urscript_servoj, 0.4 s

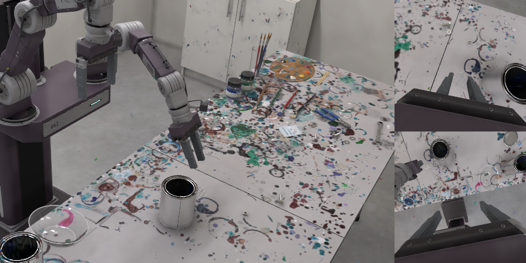R joints 0 16 54 0 109 0, 401 -187 370, 0 0 -100, 0 -100 0, 110. L joints -21 51 59 -15 46 33, 637 19 112, 45 3 -89, 6 -100 -1, 40. Torso joints 545. Camera 1274 -1208 1095, -40 75 -53, 84 52 11
servoj([-0.0041, 0.2876, 0.9423, -0.0006, 1.9111, 0.0044]) # right
rq_move(0) # right
servoj([-0.3681, 0.8981, 1.0326, -0.2700, 0.8034, 0.5697]) # left
rq_move(162) # left
set_torso([0.545])

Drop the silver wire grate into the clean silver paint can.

servoj([-0.3886, 1.1181, 0.9229, -0.4713, 0.5907, 0.7814]) # left
